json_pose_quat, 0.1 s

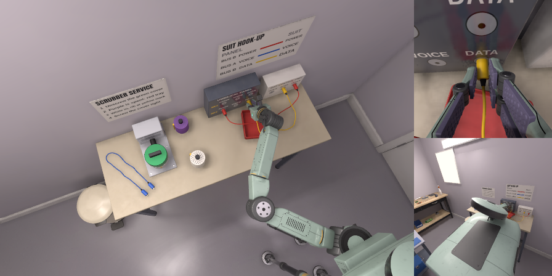R 943 -4 68, 67 -10 -73, -15 -99 0, 16. Base. Camera 536 455 1268, 28 -14 -95, -44 -90 0
{"arm": {"position": [0.943, -0.004, 0.068], "rotation": [0.028, 0.927, -0.071, 0.366], "gripper": 0.016}, "base": [0.000, 0.000, 0.000]}

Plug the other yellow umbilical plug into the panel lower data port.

{"arm": {"position": [0.941, -0.004, 0.069], "gripper": 0.000}}
